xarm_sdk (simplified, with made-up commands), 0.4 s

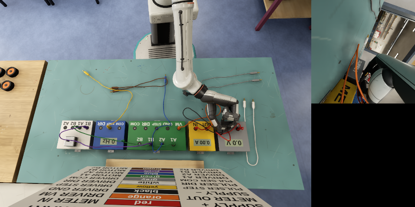R 891 193 66, 95 16 -28, -17 99 0, 0, tips 23 54 155, 27 77 158, 9 65 88, -14 61 79, -32 59 72. Base. Camera 983 -98 774, -32 -2 -95, 7 100 -5
arm.set_servo_cartesian([891.3, 193.2, 65.7, -179.3, 74.0, -169.6])
arm.set_gripper_position(0)
arm.move_thumb(22.7, 53.8, 155.2)
arm.move_index(26.5, 77.3, 157.8)
arm.move_middle(9.2, 64.7, 88.3)
arm.move_ring(-14.4, 61.4, 79.3)
arm.move_little(-31.7, 59.3, 72.0)
base.move(0.0, 0.0, 0.0)

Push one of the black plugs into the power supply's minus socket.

arm.set_servo_cartesian([891.5, 192.8, 69.7, -179.0, 74.2, -169.3])
arm.move_thumb(24.3, 57.9, 153.2)
arm.move_index(26.9, 72.3, 155.4)
arm.move_middle(9.2, 62.4, 94.1)
arm.move_ring(-14.3, 59.2, 83.8)
arm.move_little(-29.7, 57.8, 75.6)
base.move(-0.1, 0.2, 0.0)
